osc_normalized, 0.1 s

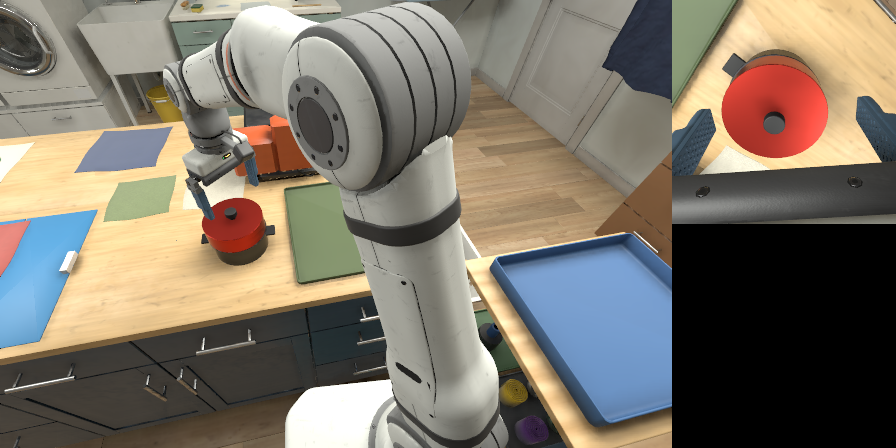R 488 307 221, 0 0 -100, -76 65 0, 110. Camera 3 142 645, 67 -7 -74, -10 -100 0

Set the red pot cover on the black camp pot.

done
